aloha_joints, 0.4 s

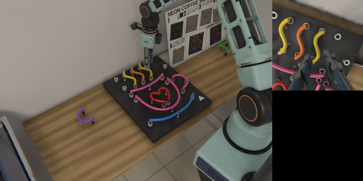R joints 24 47 17 91 -18 45 -26, 568 -119 875, 1 -1 -100, 44 -90 1, 30. Torso joints 378. Base. Camera -51 547 1695, 48 -46 -75, -69 -72 0
[0.427, 0.812, 0.303, 1.582, -0.317, 0.786, -0.445, 0.22, 0.378, 0.000, 0.000, 0.000]

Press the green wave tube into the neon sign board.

[0.536, 0.704, 0.306, 1.787, -0.314, 0.700, -0.522, 0.34, 0.378, 0.000, 0.000, 0.000]
